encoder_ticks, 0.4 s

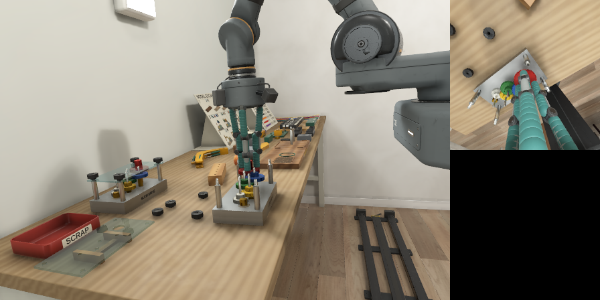R joints -10 23 19 135 -8 30 -29, 468 -34 890, 0 0 -100, 14 -99 0, 26. Torso joints 742. Base. Camera 268 638 1062, 35 -92 -19, -94 -34 -8
1938,2311,2265,3585,1961,2389,1717,26,742,0,0,2048

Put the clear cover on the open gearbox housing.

1944,2300,2219,3567,1942,2463,1703,26,742,0,0,2048
